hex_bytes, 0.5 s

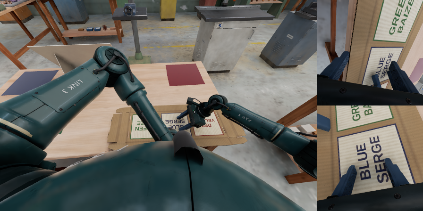R 113 542 310, -63 78 -3, -5 -1 100, 58. L 40 517 211, -4 83 56, -5 -56 82, 83. Base. Head 10 52. Camera 562, 0 79 62, 100 0 0

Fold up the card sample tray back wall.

7D180284180080080075180080080080080080045D800800800800800
